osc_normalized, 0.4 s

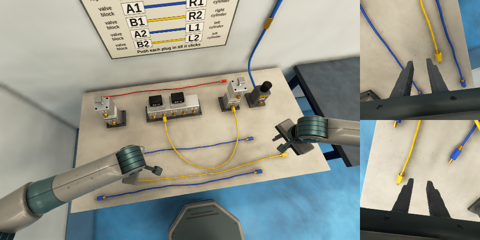R 516 -343 74, 7 -18 -98, 95 32 1, 31. L 500 304 78, 6 19 -98, -96 28 -1, 31. Base. Camera 387 121 797, 39 -4 -92, -14 -99 -1

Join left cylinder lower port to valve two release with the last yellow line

[-0.195, -0.136, -0.050, 0.000, -0.001, -0.309, 0.51, -0.199, 0.145, -0.056, 0.000, 0.001, 0.320, 0.51, 0.000, 0.000, 0.000]
